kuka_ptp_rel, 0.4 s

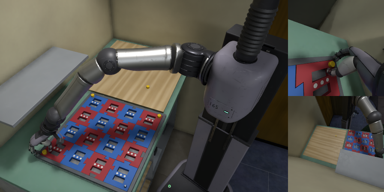R joints 99 46 9 56 -42 -8 23, 540 -502 852, 0 0 -100, 85 -53 0, 34, tips 12 16 105, 20 63 106, 6 63 106, -8 34 55. Torso joints 835. Base. Camera 662 146 1655, -55 -47 -69, -65 76 0

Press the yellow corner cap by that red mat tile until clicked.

PTP_REL {A1 -0.06, A2 0.03, A3 0.10, A4 -0.07, A5 0.01, A6 -0.05, A7 -0.07}
GRIP(5.5)
SET_thumb({thumb_x 2.0, thumb_y 19.1, thumb_z -5.2})
SET_index({index_x -1.0, index_y -7.4, index_z -2.2})
SET_middle({middle_x -0.6, middle_y -12.6, middle_z -3.3})
SET_ring({ring_x 0.2, ring_y 0.3, ring_z -3.5})
